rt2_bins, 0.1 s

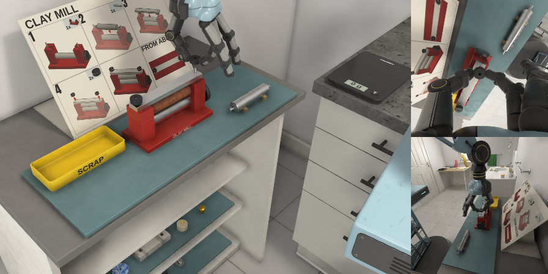R 685 -87 174, 0 0 -100, -98 -20 0, 21, tips 0 -23 176, 30 95 176, 0 21 178, -30 100 175. Camera 101 723 736, 44 -64 -63, -82 -57 1

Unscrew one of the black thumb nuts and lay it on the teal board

0 125 130 128 128 128 119 244 128 128 128 128 128 128 128 128 128 128 128 128
